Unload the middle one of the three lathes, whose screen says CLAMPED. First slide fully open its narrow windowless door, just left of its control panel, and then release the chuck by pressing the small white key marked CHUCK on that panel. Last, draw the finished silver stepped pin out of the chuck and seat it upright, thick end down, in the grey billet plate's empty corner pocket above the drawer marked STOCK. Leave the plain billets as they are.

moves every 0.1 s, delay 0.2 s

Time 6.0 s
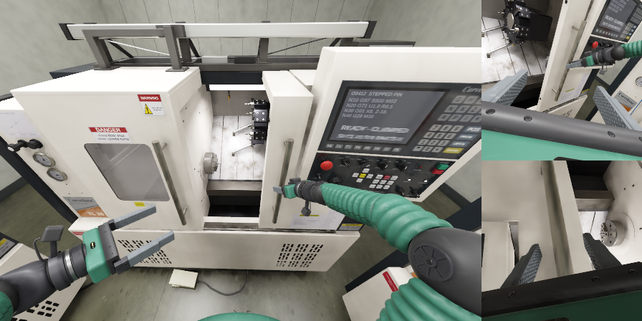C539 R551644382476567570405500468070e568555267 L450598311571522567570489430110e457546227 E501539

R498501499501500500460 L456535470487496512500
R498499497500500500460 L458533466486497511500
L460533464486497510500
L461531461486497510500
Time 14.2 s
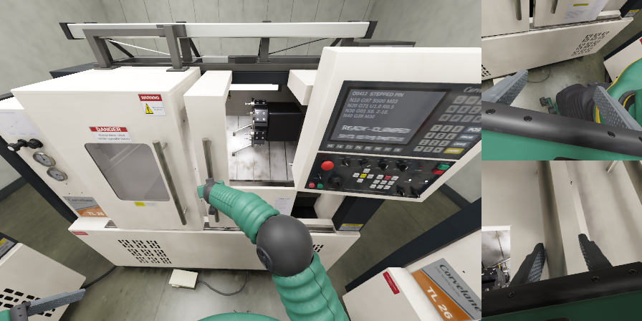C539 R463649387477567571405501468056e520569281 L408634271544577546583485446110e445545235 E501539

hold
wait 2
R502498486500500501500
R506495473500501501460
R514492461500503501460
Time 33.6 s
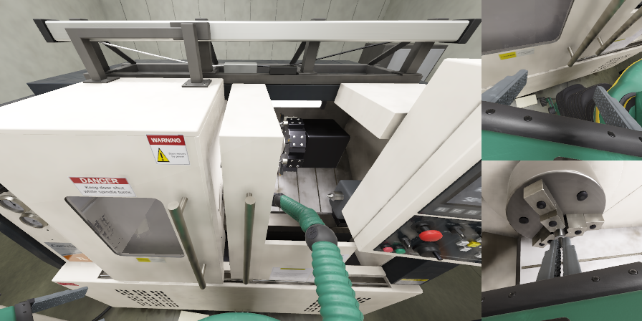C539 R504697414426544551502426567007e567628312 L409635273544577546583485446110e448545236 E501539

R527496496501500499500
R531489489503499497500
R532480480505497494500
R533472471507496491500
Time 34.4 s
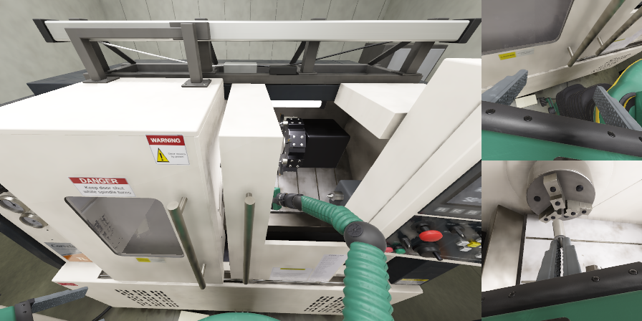C539 R526685402431550553486419558007e588610304 L409634272544577546583485446110e447545236 E501539

R518476475510489486500
R513480480509489487500
R509483484509489487500
R507485485509488487500
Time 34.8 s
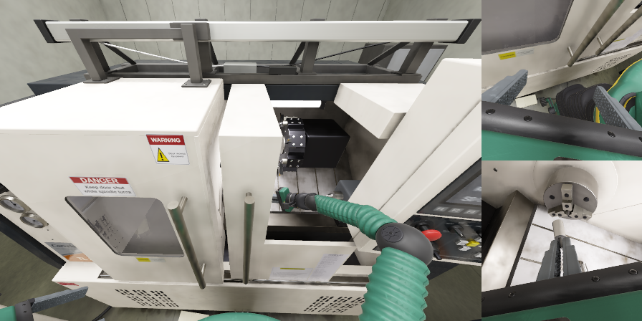C539 R536674391435556552463417542007e596594294 L409634273544577546583485446110e447545237 E501539

R508485485510488487500
R508485485510488487500
R508485485509488487500
R508485485509488488500
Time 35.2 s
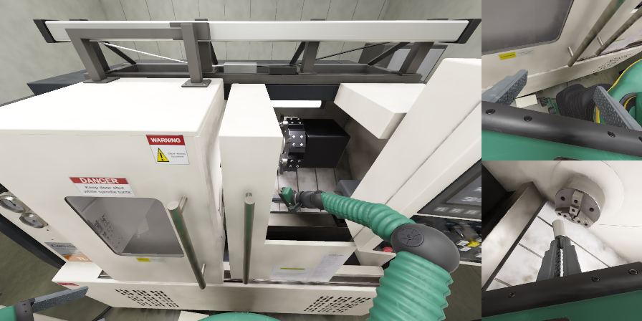C539 R539669385438561550442422523007e596585288 L409635273544577546583485446110e448545237 E501539

R508485486509489488500
R508485486509489487500
R508485486509488487500
R508485485509488487500
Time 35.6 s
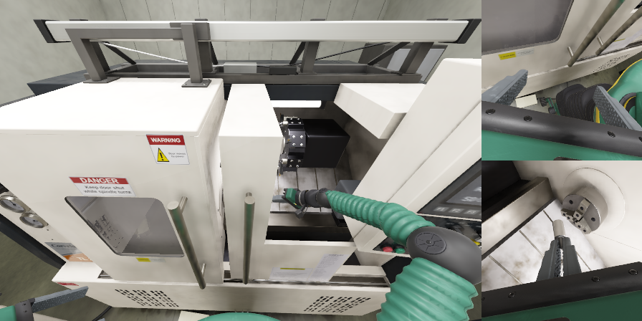C539 R543663379441565548426432502007e596578282 L409634273544577546583485446110e447545237 E501539

R509485485509489488500
R508486485509489488500
R509486486509489487500
R509485486509488487500
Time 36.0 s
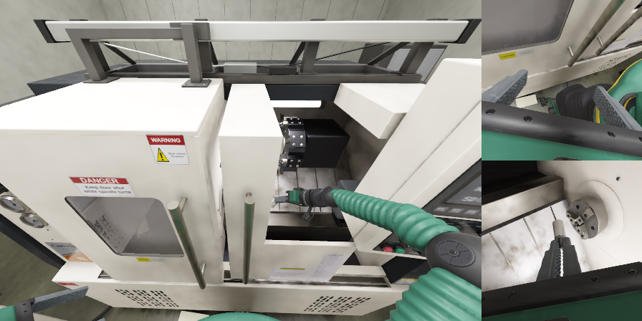C539 R547658374446569548416449481007e595571276 L409635273544577546583485446110e448545237 E501539

R508485486509488488500
R508485486509489488500
R508485486509489487500
R508485486509488487500
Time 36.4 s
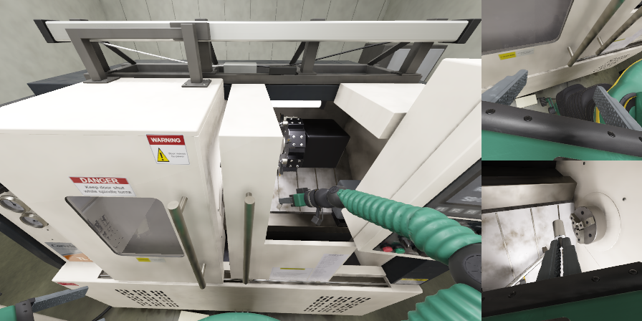C539 R550652368451572549414468461007e593565268 L409635273544577546583485446110e448545237 E501539

R508485486510488487500
R509485487510489488500
R509485487509489488500
R508485487508489488500
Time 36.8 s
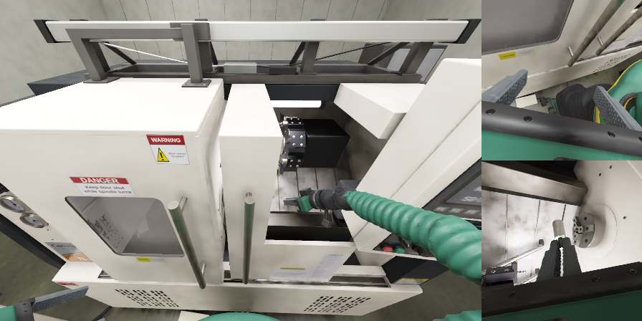C539 R554646363457574552418492444007e591560260 L409635273544577546583485446110e448545237 E501539

R508486487508490488500
R506489490507492491500
R504492493505494494500
hold
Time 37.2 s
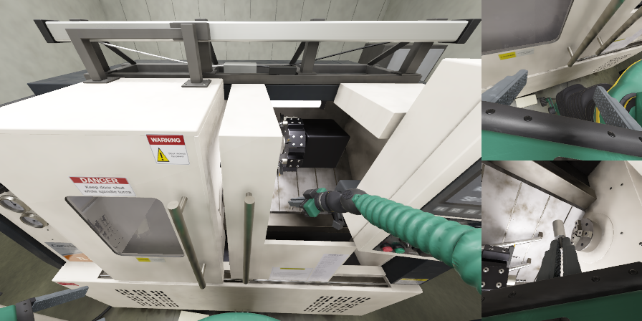C539 R557642359462575555426511434007e589556252 L409635273544577546583485446110e447545237 E501539

R501498498
hold
R500498499
hold
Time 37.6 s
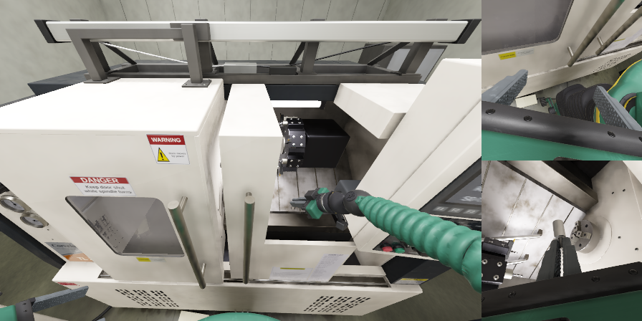C539 R558640357463574556430517430007e589555249 L409635273544577546583485446110e447545237 E501539

hold
hold
R499498499
hold
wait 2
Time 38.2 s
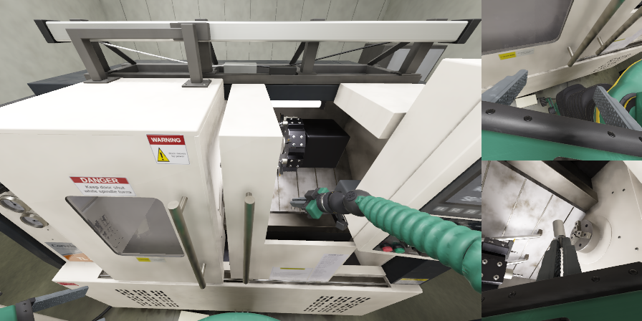C539 R558640357463574556430517430007e589555249 L409635273544577546583485446110e448545237 E501539

E502500
E514504
E538511
E569519
E600528
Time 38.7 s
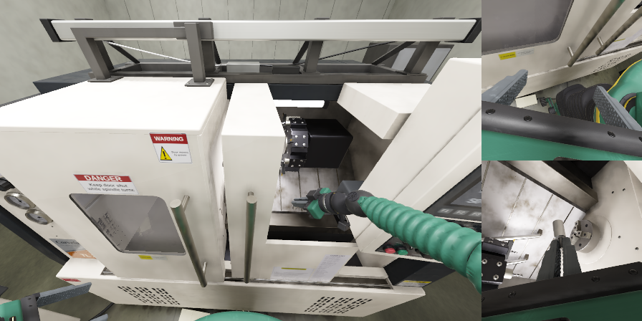C539 R561640356465574557428517433007e589555247 L410634276546577544581485443110e448545239 E503539

E626535
E645540
E656543
E657543
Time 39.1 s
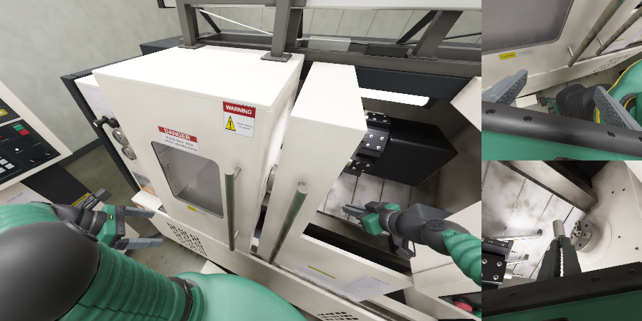C545 R602638329487574566409517462007e590553216 L432632307558577526556485418110e454543259 E524545

E649541
E631536
E606530
E574521
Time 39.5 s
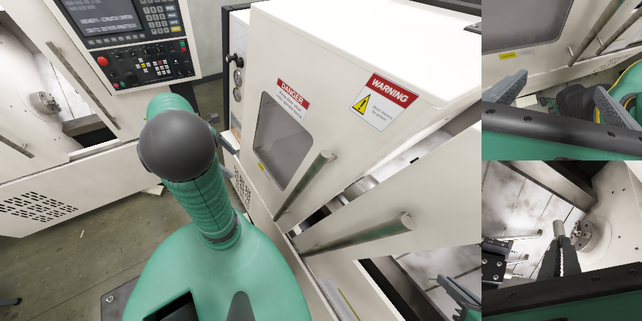C557 R641634238535574557408517534007e556550164 L503629338560577479485485402110e486539288 E567557

E542512
hold
hold
hold
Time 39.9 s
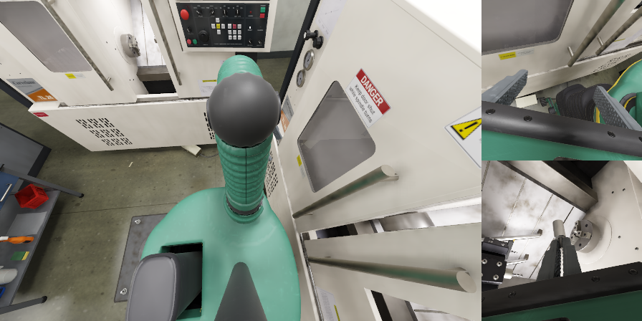C562 R635633196551574543423517562007e531548152 L535628334550577461455485412110e504538292 E585562

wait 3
E497499
E483496
E459492
E430486
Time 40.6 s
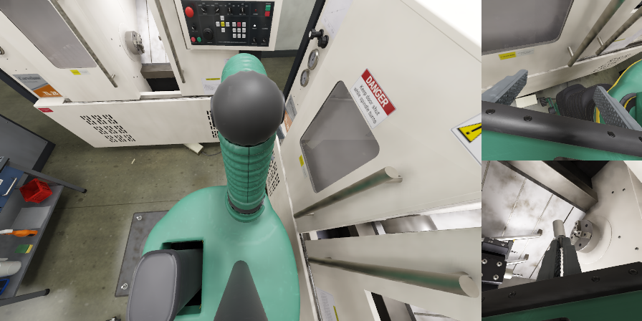C562 R635633194552574543424517562007e530548152 L536628334550577461454485412110e504538292 E586562

E401480
E375474
E355470
E342468
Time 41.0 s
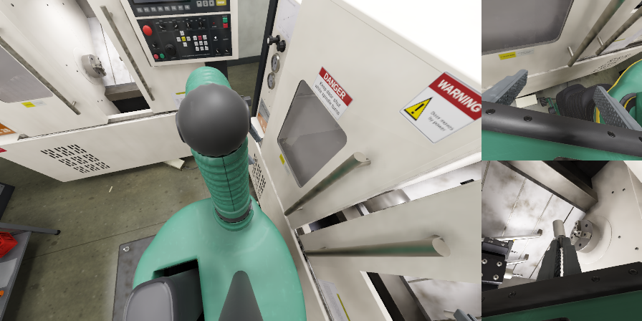C560 R641633220543574552413517547007e546549158 L517628337557577471472485405110e493539290 E575560

E336467
E339467
E349469
E366472
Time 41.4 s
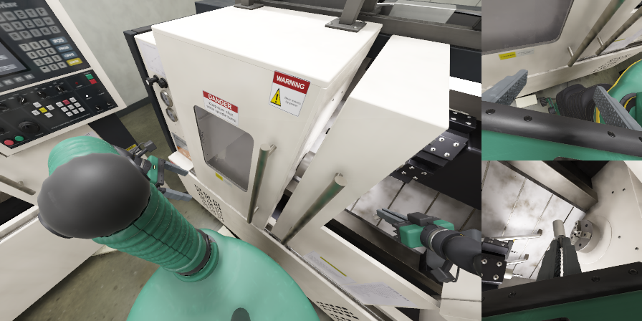C553 R623635302504574567402517487007e583551196 L454630324563577510533485407110e463541272 E539552

E389477
E417483
E449490
hold
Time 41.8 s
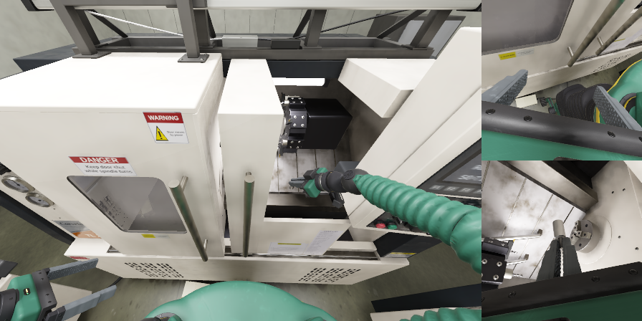C545 R557638359463574556430517430007e589553251 L409632274544577546583485446110e447543238 E501545

hold
hold
hold
hold
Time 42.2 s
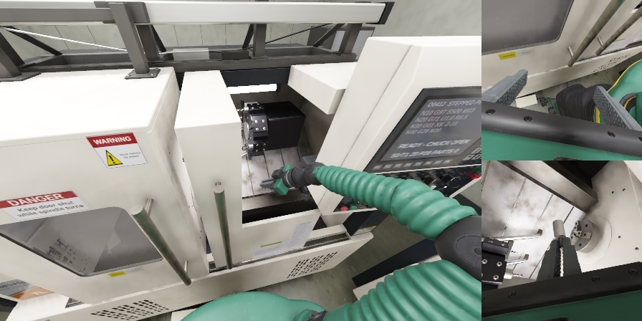C542 R526639367451574546448517416007e582554269 L402633251532577555593485466110e447544225 E488542

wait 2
B496502496
B488506487
B479510477
B470514468
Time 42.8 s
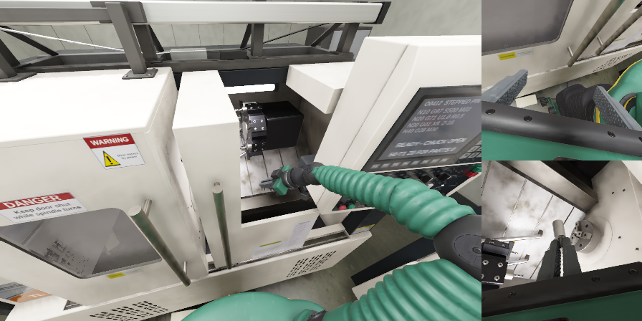C542 R526639367451574545449517416007e582554269 L402633250532577555593485467110e447544223 E488542

B461518459
B454522451
B448526444
B444528439
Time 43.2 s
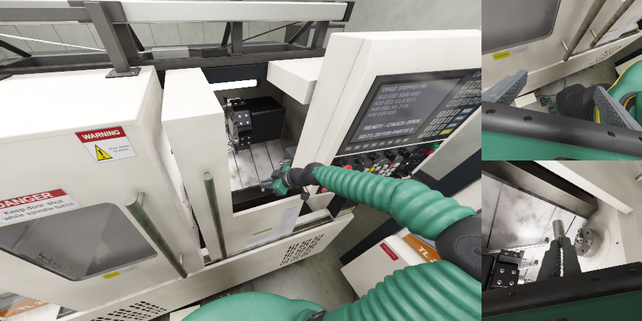C542 R525639366451574545449517416007e580554271 L401633249532577555593485467110e446544224 E488542

B442529436
B441530435
B441530436
B442529437
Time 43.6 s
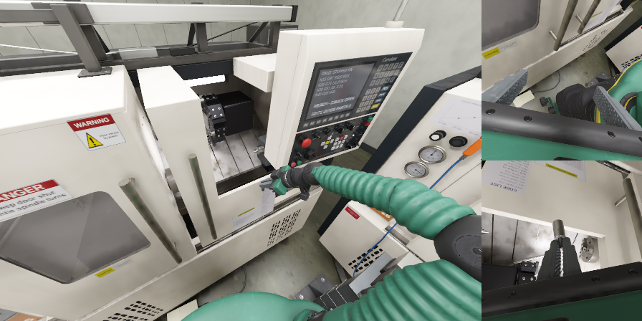C542 R525639367451574545449517416007e580554269 L401633250532577555593485467110e445544224 E488542

B446526442
B452523447
B458520455
B466516464
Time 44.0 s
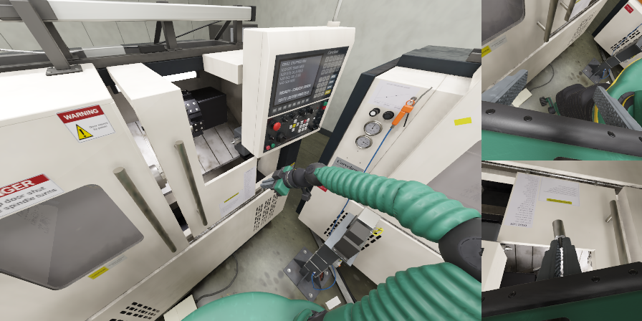C542 R529638366451574546449518416007e587554272 L404634249533577555593484467110e453544225 E488542

B475512473
B484508483
B493504492
B498500495
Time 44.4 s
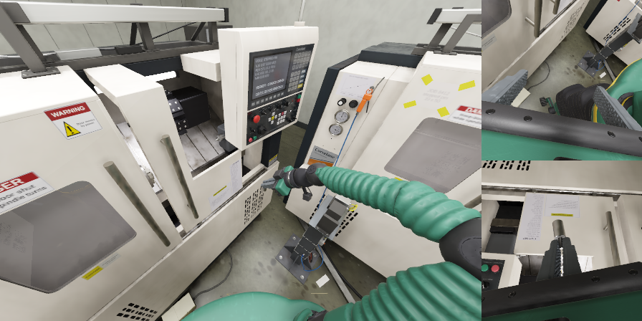C542 R528638367451574546449518416007e586555269 L404633250532577555593485467110e452544224 E488542

B498497492
B496495485
B493494478
B491492472
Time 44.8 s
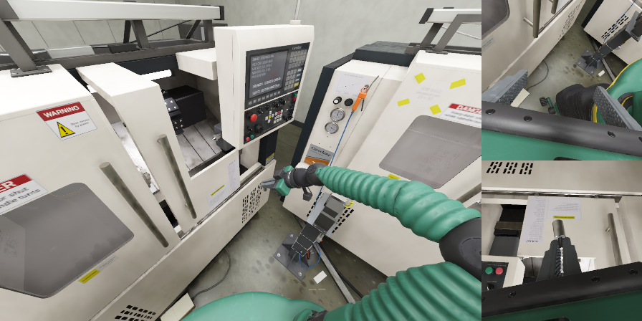C542 R530639366451575545449517416007e588554267 L405634249533577555593484467110e455544221 E488542

B488490465
B486489459
B484488454
B482487448
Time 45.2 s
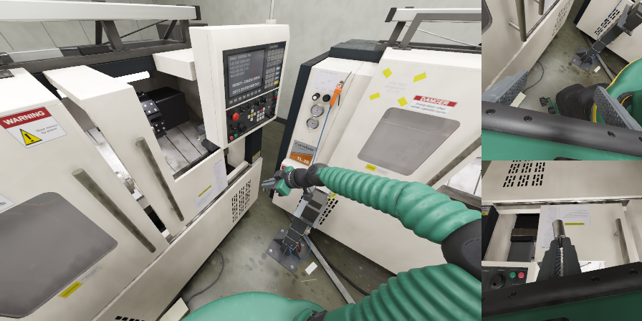C542 R529638366451574546449517416007e585554268 L405633249532577555593485467110e453544222 E488542

B480485442
B479484438
B477483434
B476482430
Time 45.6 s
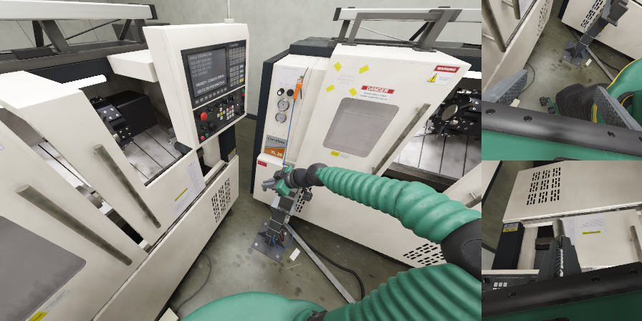C542 R529639366451574545449517416007e585554269 L405633249532577555593485467110e452544221 E488542

B475481426
B473481423
B471480421
B471479419
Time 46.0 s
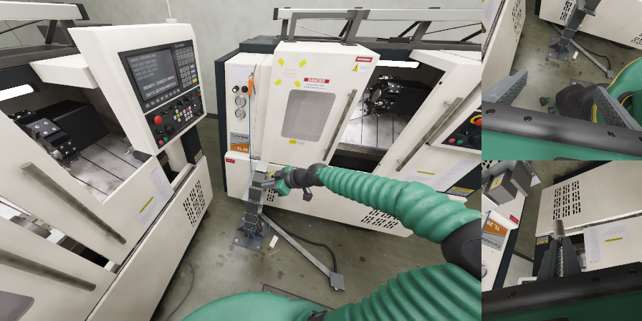C542 R529638366451574545449517416007e584555270 L404633249532577555593485467110e452544222 E488542

B471479417
B471479417
B471479417
B471480416
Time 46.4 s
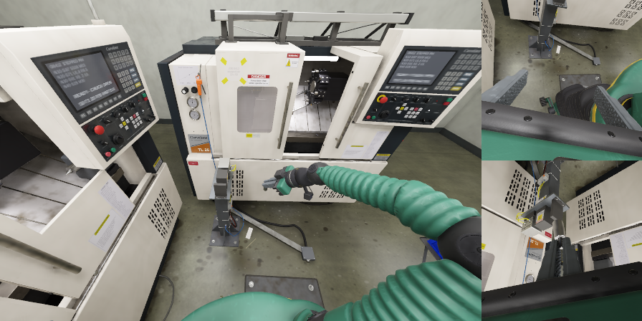C542 R531638368451574546449518416007e587556274 L406634252532577555593485467110e455544224 E488542

B471480418
B471480418
B472480419
B473481422
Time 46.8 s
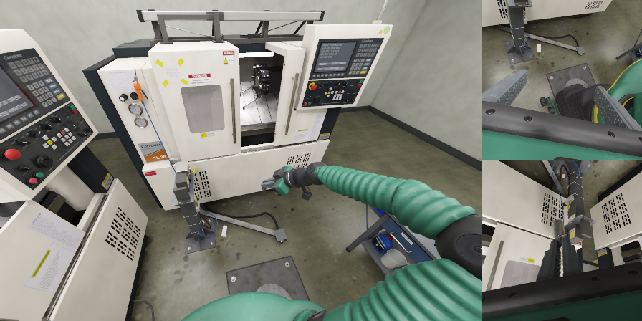C542 R527638369450574546448517416007e580555276 L403633252532577555593486467110e447544226 E488542

B474482425
B475482427
B476482431
B478483436
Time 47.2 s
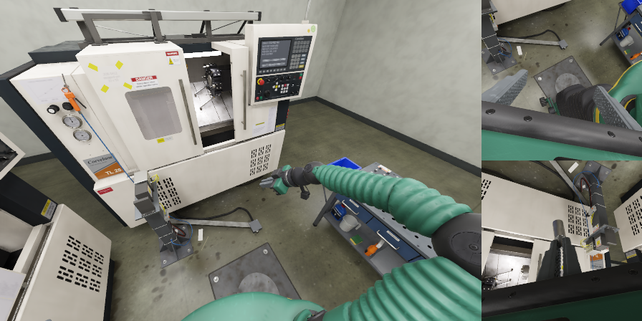C542 R527638369451574545449518416007e582555276 L403634252533577555593485467110e449544226 E488542

B480484440
B481485445
B483486449
B485487454
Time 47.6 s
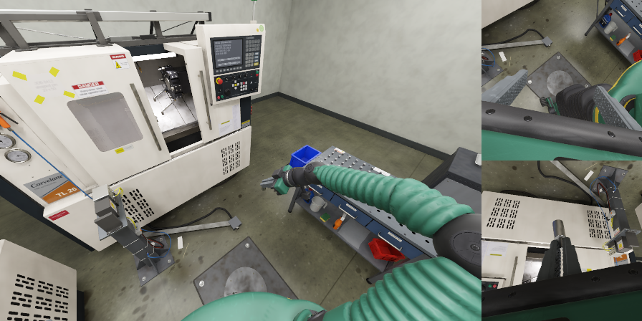C542 R527639369450574546448517416007e581555276 L403633252532577555593485467110e448544227 E488542

B487490461
B489492468
B491494474
B493496480
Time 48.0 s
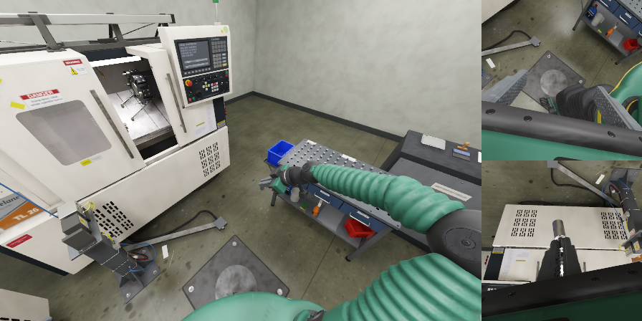C542 R525639371450574546449517416007e578555278 L400633254532577555593485467110e444545229 E488542

B495497487
B498498494
B500499496
B504499491
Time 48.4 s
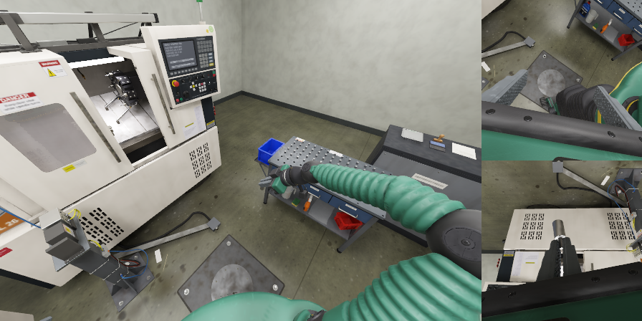C542 R525638371451574546449518416007e580555277 L401633254532577555593485467110e445545229 E488542

B508497481
B511495472
B514494463
B518493454
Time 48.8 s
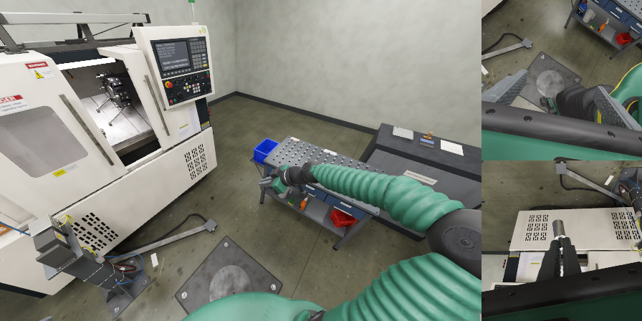C542 R526638371451574546449518416007e581555277 L401634255532577555593485467110e447545230 E488542

B521491445
B524489439
B526489433
B528488428
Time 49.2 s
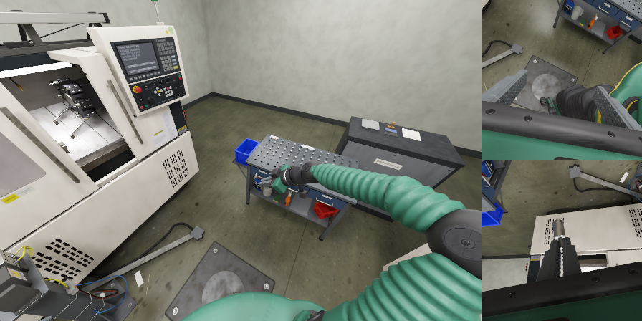C542 R526638371451574546449518416007e580555277 L401634254532577555593485467110e447545227 E488542

B529487424
B530486421
B530486420
B530486420
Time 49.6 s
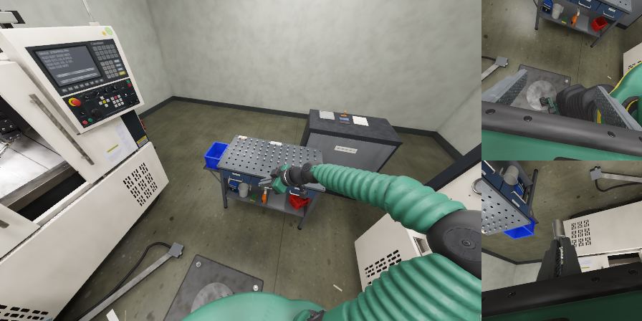C542 R526639370451574546449518416007e580555276 L401634254532577555593485466110e447544225 E488542

B530486421
B529487423
B528488427
B526488432
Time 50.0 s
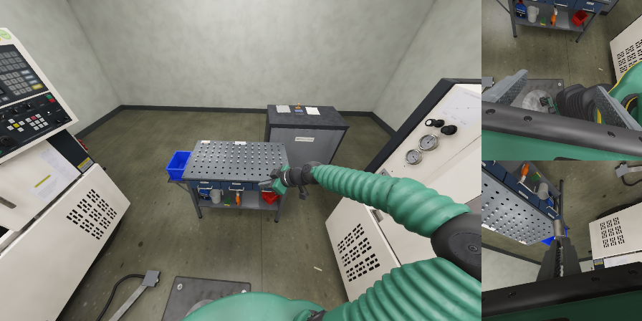C542 R524639368451574546448517416007e577554271 L400633251532577555593485467110e443544222 E488542

B525488437
B523490443
B519492451
B515494459
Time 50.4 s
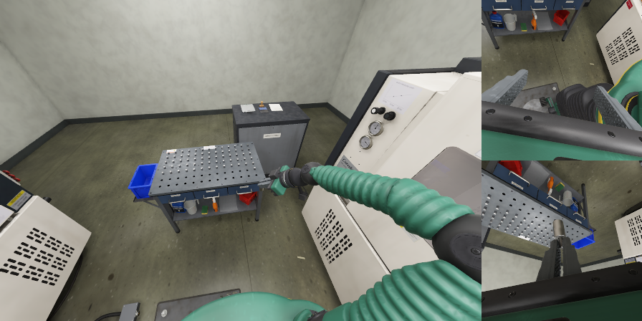C543 R523639366451574545448517416007e575554267 L399633249532577554593485467110e441544220 E488542

B512496468
B509497478
B505498487
hold
